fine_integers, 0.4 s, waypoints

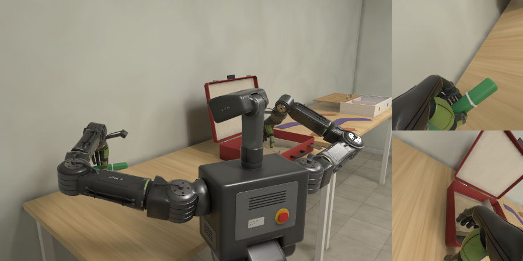R 458 -339 179, -1 0 -100, 100 0 -1, 72, tips 15 4 125, 20 91 126, 4 90 125, -13 91 122, -27 92 108. L 595 373 129, 9 -1 -100, -99 9 -9, 25, tips 16 -27 124, 21 -67 125, 4 -66 125, -13 -66 121, -27 -63 109. Base. Camera -739 462 628, 90 -34 -26, -36 -93 -2
45800,-33865,17902,-22211,-22139,71,7200,1470,352,12452,2045,9081,12573,433,9023,12530,-1280,9110,12151,-2745,9209,10819,59462,37323,12899,-20833,22745,-1093,2478,1554,-2688,12392,2115,-6699,12493,375,-6633,12506,-1259,-6560,12138,-2748,-6348,10924,0,0,0

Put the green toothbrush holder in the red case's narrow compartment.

45800,-33873,17950,-22212,-22147,60,7178,1465,358,12450,2045,9063,12574,433,9006,12529,-1274,9190,12141,-2741,9202,10842,55410,23157,14562,-15900,26613,-1199,1019,1581,-4679,11800,2081,-5605,12197,399,-6060,12321,-1184,-6278,12072,-2743,-6344,10926,0,-4,0
